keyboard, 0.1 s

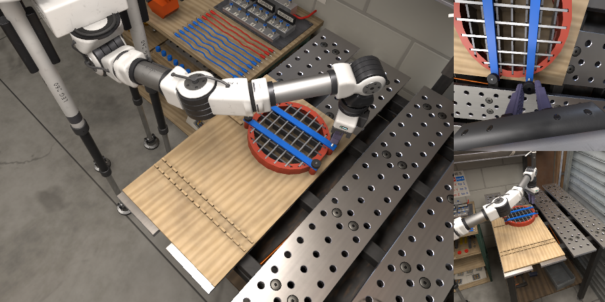R 301 761 513, 0 100 0, 40 0 91, 23. Base. Camera 859, 1 85 52, 100 -1 0

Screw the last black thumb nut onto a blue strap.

> x23
